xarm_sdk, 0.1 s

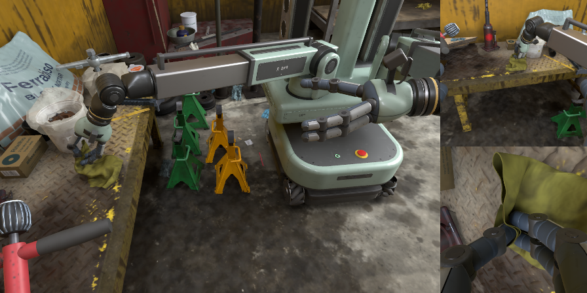R 355 -922 506, 8 -58 -81, -14 80 -58, 0, tips 0 -5 146, 12 4 147, -12 6 148. L 540 -370 759, -27 -95 -18, -96 28 0, 126, tips 0 75 145, 12 -74 147, -12 -74 147. Camera 916 -546 1024, -73 3 -68, 8 100 -4
right.set_servo_cartesian([354.5, -921.7, 505.5, -144.4, -0.7, -170.7])
right.set_gripper_position(0)
right.move_thumb(0.0, -5.2, 146.4)
right.move_index(11.5, 4.3, 147.0)
right.move_middle(-11.5, 6.3, 147.8)
left.set_servo_cartesian([540.4, -369.9, 759.2, -179.9, -79.8, -106.2])
left.set_gripper_position(850)
left.move_thumb(0.0, 75.1, 145.5)
left.move_index(11.5, -74.1, 146.5)
left.move_middle(-11.5, -74.1, 146.5)

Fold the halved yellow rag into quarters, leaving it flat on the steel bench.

right.set_servo_cartesian([342.5, -914.6, 502.3, -145.8, -1.3, -170.0])
right.move_thumb(0.0, 18.9, 132.7)
right.move_index(11.5, -13.5, 137.5)
right.move_middle(-11.5, -13.8, 137.8)
left.set_servo_cartesian([540.6, -369.8, 759.2, -179.9, -79.8, -106.3])
